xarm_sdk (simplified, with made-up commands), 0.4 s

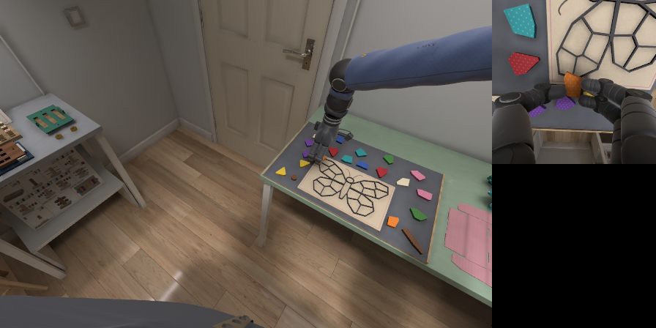R 827 37 46, -1 2 -100, -98 17 1, 20, tips 0 -23 159, 15 20 160, -15 18 160. Camera 129 30 714, 60 29 -75, 43 -90 0
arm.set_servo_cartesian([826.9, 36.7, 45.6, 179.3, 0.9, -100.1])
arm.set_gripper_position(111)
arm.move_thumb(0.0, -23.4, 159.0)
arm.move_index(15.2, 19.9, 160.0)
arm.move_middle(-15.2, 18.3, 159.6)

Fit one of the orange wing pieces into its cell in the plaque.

arm.set_servo_cartesian([837.0, 2.2, 37.9, 179.1, 0.6, -104.8])
arm.set_gripper_position(29)
arm.move_thumb(0.0, -19.4, 157.2)
arm.move_index(15.2, 16.3, 158.7)
arm.move_middle(-15.2, 15.6, 158.5)
